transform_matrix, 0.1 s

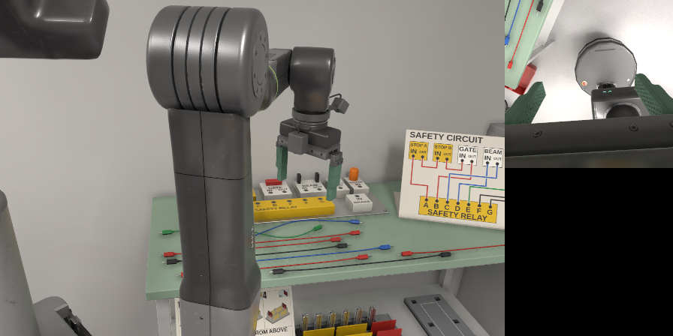R 398 119 1205, 0 0 -100, 0 -100 0, 110. Base. Camera -220 -314 1575, 67 62 -41, 69 -72 2
matrix: 1.000 0.001 0.002 0.398 0.001 -1.000 -0.002 0.119 0.002 0.002 -1.000 1.205; gripper: 0.110
base: 0.000 0.000 0.000

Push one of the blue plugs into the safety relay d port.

matrix: 1.000 0.001 0.000 0.399 0.001 -1.000 0.000 0.118 0.000 0.000 -1.000 1.205
base: 0.035 -0.034 0.103
